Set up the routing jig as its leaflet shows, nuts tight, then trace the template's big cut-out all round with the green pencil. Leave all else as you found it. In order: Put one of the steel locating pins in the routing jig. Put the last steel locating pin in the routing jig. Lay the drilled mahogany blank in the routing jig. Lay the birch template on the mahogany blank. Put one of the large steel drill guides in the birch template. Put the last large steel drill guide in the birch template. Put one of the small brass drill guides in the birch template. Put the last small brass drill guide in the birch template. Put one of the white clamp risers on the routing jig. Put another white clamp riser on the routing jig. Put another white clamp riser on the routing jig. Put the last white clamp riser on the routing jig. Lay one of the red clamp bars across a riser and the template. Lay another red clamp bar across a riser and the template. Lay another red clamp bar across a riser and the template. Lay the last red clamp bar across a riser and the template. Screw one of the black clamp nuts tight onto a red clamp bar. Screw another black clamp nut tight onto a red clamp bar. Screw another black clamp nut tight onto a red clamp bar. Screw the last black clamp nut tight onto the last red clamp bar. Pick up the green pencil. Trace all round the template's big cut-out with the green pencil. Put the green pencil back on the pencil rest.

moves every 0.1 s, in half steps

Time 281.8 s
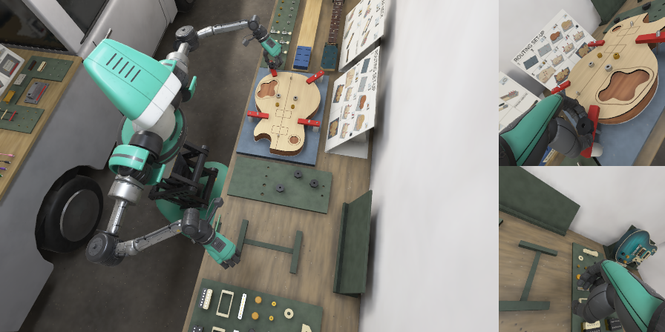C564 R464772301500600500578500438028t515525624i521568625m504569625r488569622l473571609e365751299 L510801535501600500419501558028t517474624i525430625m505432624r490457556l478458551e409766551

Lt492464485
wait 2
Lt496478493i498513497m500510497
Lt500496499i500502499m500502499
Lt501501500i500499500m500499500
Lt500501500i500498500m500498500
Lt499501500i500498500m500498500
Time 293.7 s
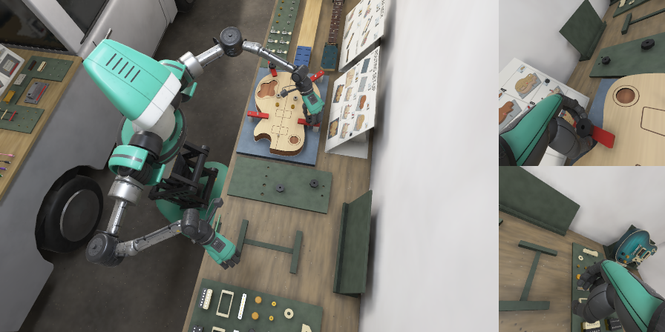C564 R464772301500600500578500438028t515525624i521568625m504569625r488569622l473571609e365751299 L549799450500600501441499581030t514477624i524432625m506432625r490457556l478459551e466744516

L524498490t501492499i499505499m500503499
L545496482t501500500i500501500m500501500
L549496473499500498500t498498500i500497501m500496501
L537500465t500495499i501494501m500495501
L521500462t503494499i500495500m500495500
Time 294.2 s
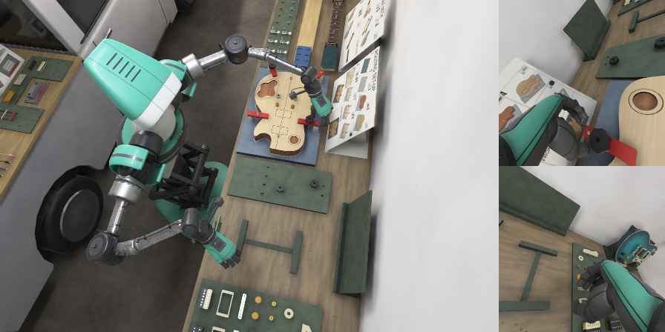C564 R464772301500600500578500438028t515525624i521568625m504569625r488569622l473571609e365751299 L558799446500600501441499581038t510484624i524431626m506431625r490457556l478459551e471746507

L506500464t504497500i500496500m500496500
L492498469t505504500i500491500m500490500r500502504l500500502
L482498474t506512500i500487500m500487500r500501503l500501503
L474500480t507514500m500489500r500502507l501502506e495486511
L467502491t508516500r500500504e490482522
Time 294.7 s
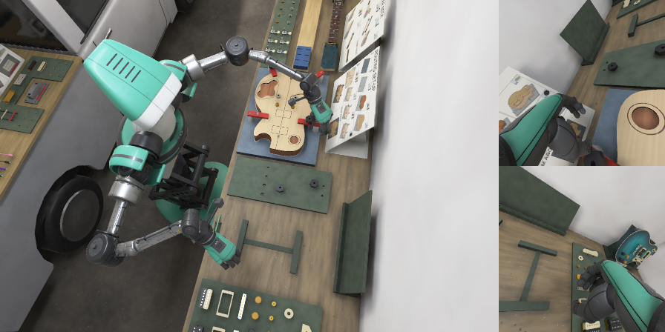C564 R464772300500600501578500437028t515525624i521568625m504569625r488569622l473571609e365751299 L556799439501600500442500581049t512481624i524418625m506418625r490458560l478460554e472745503

L465502507t508518500r500500504l500500503
L469504520t505519500r500500502l500500502
L479502529t499516499r500500502l500500502
L491500533t496510499l501501502
L504500528t495496500r500500501
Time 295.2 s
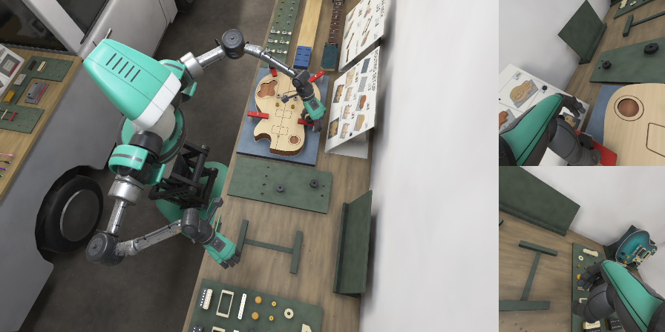C564 R464772301500600500578500438028t515525624i521568625m504569625r488569622l473571609e365751299 L550799444501600501441500581071t519502623i524416625m506416625r490459565l479461559e469743512

L512500522t496490501r500501501
L520500516
L526500510t498492500r500501501
L530500498t496491500
L530500484t496489500
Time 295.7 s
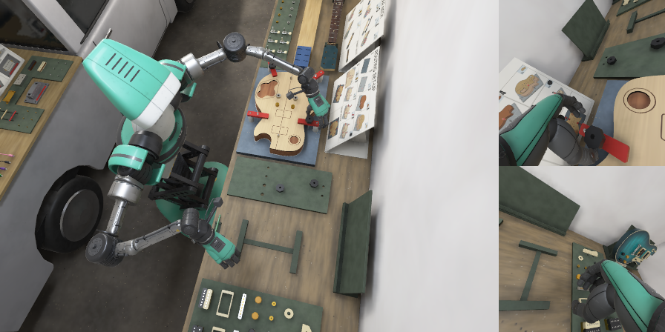C564 R463771301500600500578500438028t515525624i521568625m504569625r488569622l473571609e365751299 L555800447500600501441499581068t516499624i524416625m506416625r490460566l479461559e470745509

L521500471t498487500
L510500465t502486500
L496498463t506486501
L483498464t509489501
L472500475t512495501
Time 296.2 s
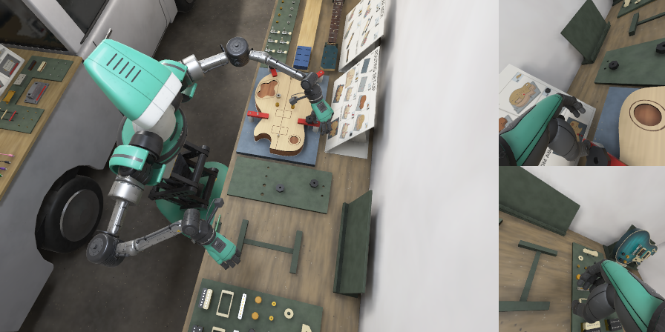C564 R464772300500600500578500437028t515525624i521568625m504569625r488569622l473571609e365751299 L556800439500600501442500581049t510480623i524416625m506416625r490460566l479461559e473745503

L468502489t511502501e493486519
L470502504t509507501e488486526
L473502515t505510501e484492533
L481500524t501510501e487496530
L492500529t498510500e489500524
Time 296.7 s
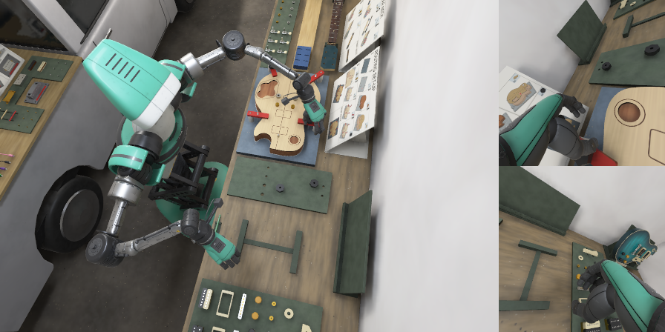C564 R464772300500600501578500437028t515525624i521568625m504569625r488569622l473571609e365751299 L549800442501600501441500581055t523486625i524416625m506416625r490460566l479461559e469743510

L503500532t495509500e494502515
L512500531t493507499
L521500521t491505500
L530500511t490501500
L532498499t490498500
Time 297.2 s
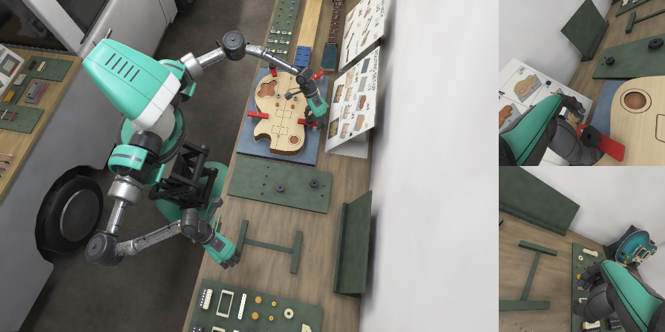C564 R464772301500600500578500438028t515525624i521568625m504569625r488569622l473571609e365750299 L554800447500600501441500581068t517499624i524416625m506416625r490460566l479461559e469744511

L529498485t491493500
L522498475t494491500
L511498470t499489500
L497498468t503488500
L487498467t508489501
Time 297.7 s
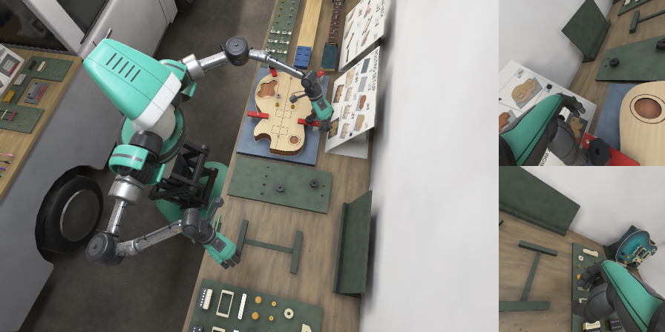C564 R464772301500600500578500438028t515525624i521568625m504569625r488569622l473571609e365751299 L557800442500600501441500581061t502492622i524416625m506416625r490460566l479461559e472745504

L477498472t512491501
L468500480t515495502
L465502498t515503502
L467502513t514510502e487488532
L478502527t509513501
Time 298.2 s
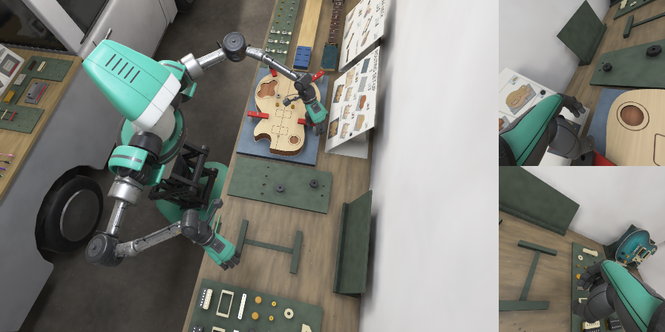C564 R463772300500600501578500437028t515525624i521568625m504569625r488569622l473571609e365751299 L550799440501600501442500581049t521480624i524416625m506416625r490460566l479461559e470743508

L491502533t504515501
L504500530t499512500
L513500527t496510500
L522500519t495507500
L528500510t494503500
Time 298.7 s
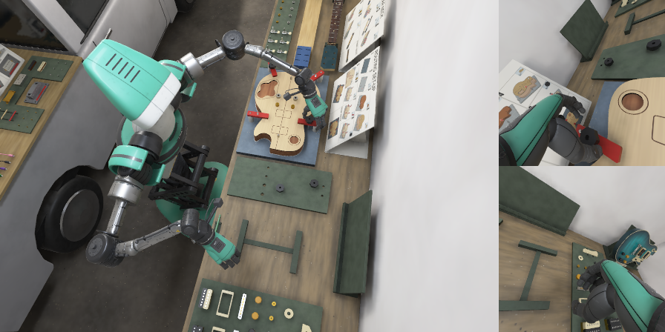C564 R464772301500600500578500438028t515525624i521568625m504569625r488569622l473571609e365751299 L552800447500600501441500581067t525498624i524416625m506416625r490460566l479461559e469744512

L532500499t492499500
L529498487t491494500
L522498475t490490500
L512500466t494488500
L498500462t499487500
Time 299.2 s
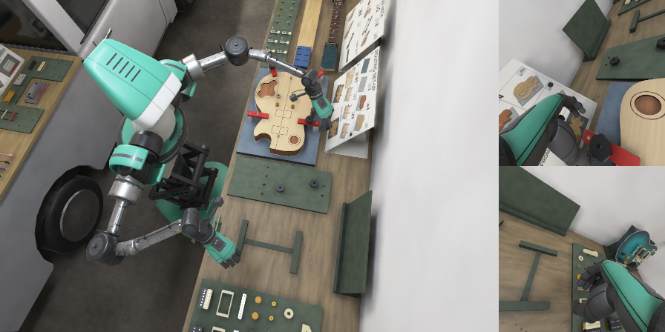C564 R464772301500600500578500438028t515525624i521568625m504569625r488569622l473571609e365751299 L558800444500600501441499581066t506497623i524416625m506416625r490460566l479461559e472746504

L486498463t505488501
L475498472t511490501e496486505
L467500484t513495502
L466500501t514503502
L471504515t511508501
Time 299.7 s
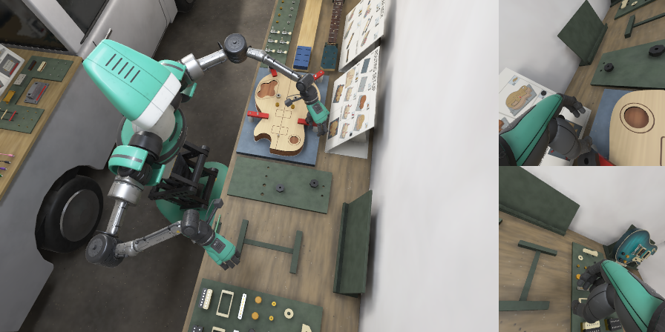C564 R464772300500600501578500437028t515525624i521568625m504569625r488569622l473571609e365751299 L552799439501600501442500581047t516478624i524416625m506416625r490460566l479461559e471743506

L480504526t508512501
L491504533t503514501
L503504534t498514500
L510502530t495512500
L511500520t493509500
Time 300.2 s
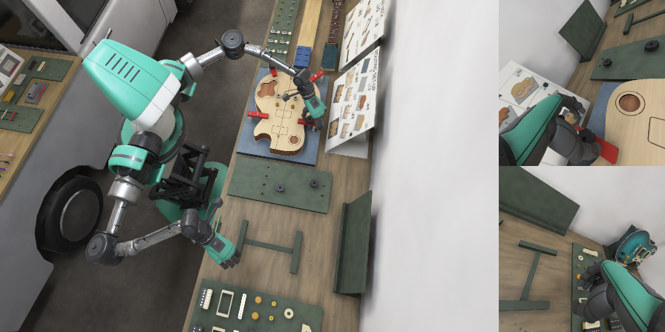C564 R464772301500600501578500438028t515525624i521568625m504569625r488569622l473571609e365751299 L551800446500600501441500581064t524495624i524416625m506416625r490460566l479461559e468744512

Lt492504500
Lt491500500
Lt495495500
Lt496494500
Lt498492500
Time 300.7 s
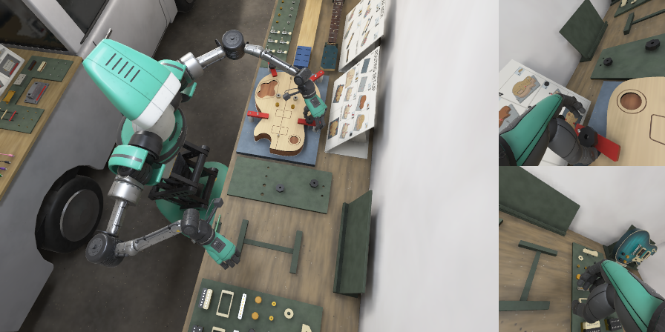C564 R464772301500600500578500438028t515525624i521568625m504569625r488569622l473571609e365751299 L551800447500600501441500581066t516497624i524416625m506416625r490460566l479461559e469744512

L508500500t498492500
L520500504t498491500
L527500499t498490500
L528500489t498489500
L524498480t499488500
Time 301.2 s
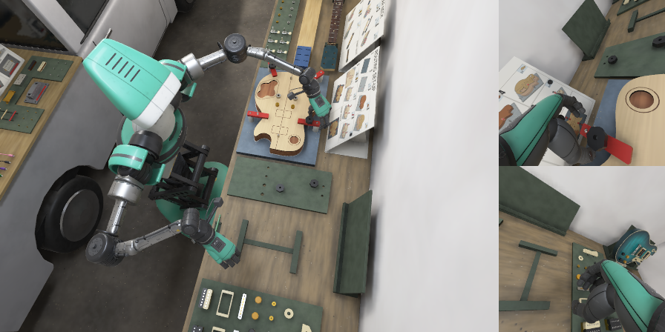C564 R464772301500600500578500438028t515525624i521568625m504569625r488569622l473571609e365751299 L557800447500600501441500581063t511494624i524416625m506416625r490460566l479461559e471745508

L517500471t502488500
L503500468e509494476
L491500466t506493500
L481498472t508496500
L473500480t510501501
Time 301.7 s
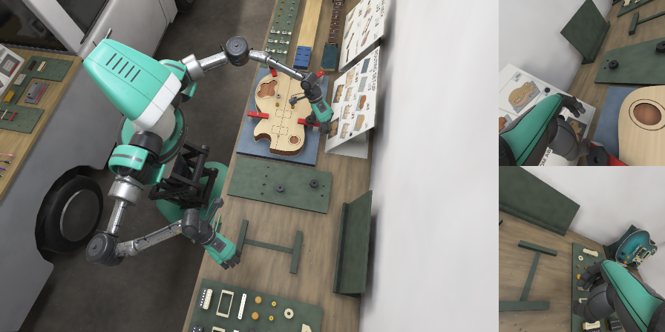C564 R464772300500600501578500437028t515525624i521568625m504569625r488569622l473571609e365750299 L556800440501600501442500581048t510479623i524416625m506416625r490460566l479461559e473745503

L469502493t510506501
L469502506t508510501
L474502518t505513501
L482502528t501513501
L491502533t497513500
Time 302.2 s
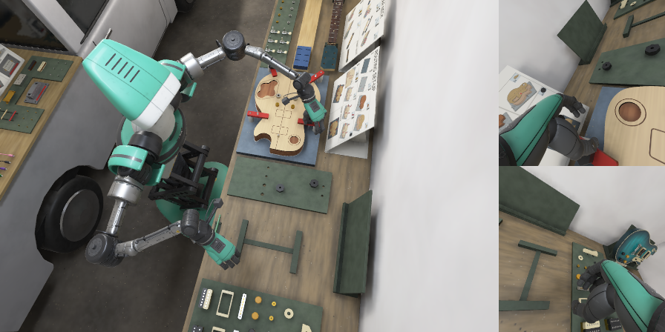C564 R464772300500600501578500437028t515525624i521568625m504569625r488569622l473571609e365750299 L550800442501600501441500581056t524487624i524416625m506416625r490460566l479461559e469743510

L503502532t494512500
L513502527t492509500
L521500521t491505500
L526500510t490500500
L528500498t493496500
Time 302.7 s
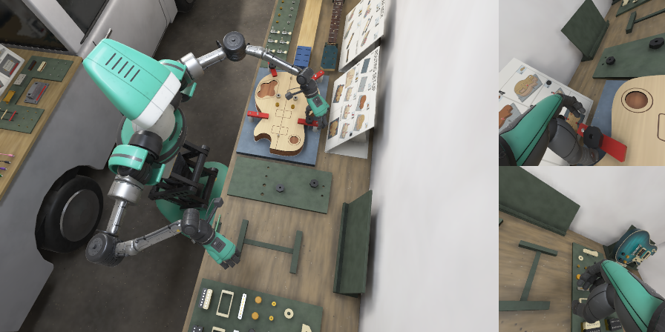C564 R464772301500600500578500438028t515525624i521568625m504569625r488569622l473571609e365750299 L554800447500600501441500581069t515500624i524416625m506416625r490460566l479461559e469745510

L523498486t495494500e516498467
L520498474t498492500
L513498470t501490500
L501498469t504488501
L492498464t508488501
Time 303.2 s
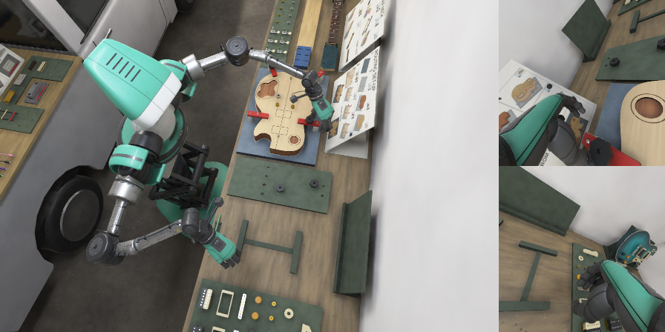C564 R464772301500600500578500438028t515525624i521568625m504569625r488569622l473571609e365751299 L558800442500600501441500581065t504496623i524416625m506416625r490460566l479461559e472745503

L486498454t511487501
L467498463t516488501
L435498488t519488502
L433500529t514497501e467476572
L460500553t502504501
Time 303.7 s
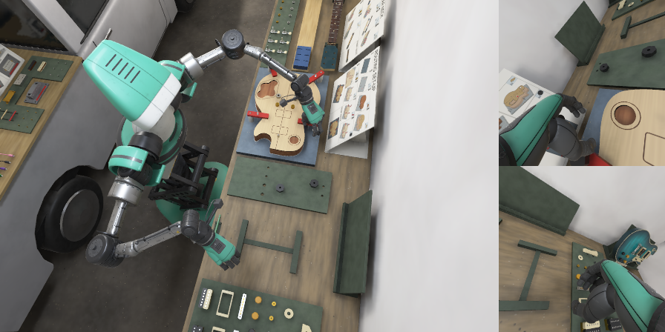C564 R463772300500600501578500437028t515525624i521568625m504569625r488569622l473571609e365751299 L547800441501600501441500581052t520483624i524416625m506416625r490460566l479461559e469742511

L489504559t497507500
L509506555t494507500
L512504537
L506500516
hold
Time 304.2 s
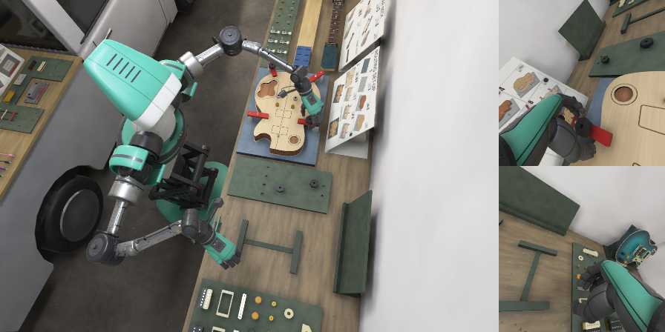C564 R464772300500600500578500437028t515525624i521568625m504569625r488569622l473571609e365751299 L548801451500600500441500581059t515490624i524416625m506416625r490460566l479461559e466743517

hold
L500500500
Lt500494500i500506500m500505500
Lt500488500i500511500m500511500
Lt500488500i500512500m500512500
Lt500489500i500512500m500512500
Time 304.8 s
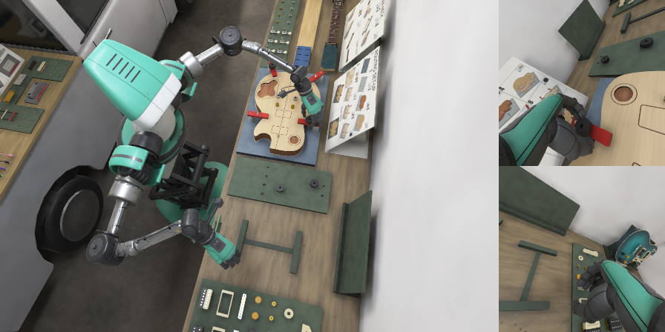C564 R464772301500600500578500438028t515525624i521568625m504569625r488569622l473571609e365751299 L548801451500600501441500581041t515481624i524425625m506425625r490460566l479461559e466743517

Lt500490500i500511500m500511500
Lt500491500i500502500m500499500
Lt501492498i499504499m500504498r500500499
Lt502477492i498511496m499511495r500500497l500500498
Lt502475490i498515495m499515494
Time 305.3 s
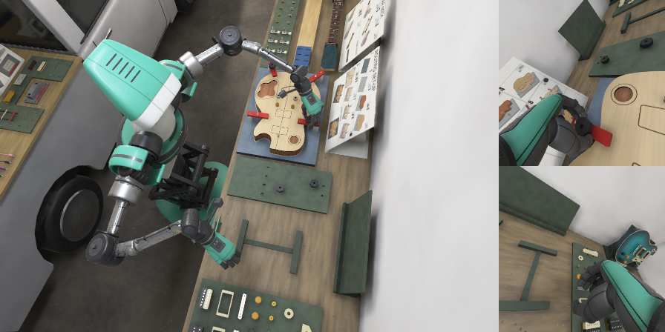C564 R464772301500600500578500438028t515525624i521568625m504569625r488569622l473571609e365751299 L548801451500600501441500581031t515475624i524430626m506428625r490460565l479461559e466743517

Lt502477492r500500497l501500497
Lt502474492i498516496m500517495r500500497
Lt502474491m500516495l501499497
Lt502473491r500500497
Lt503469489i498517495m500517494r500500497l500500498
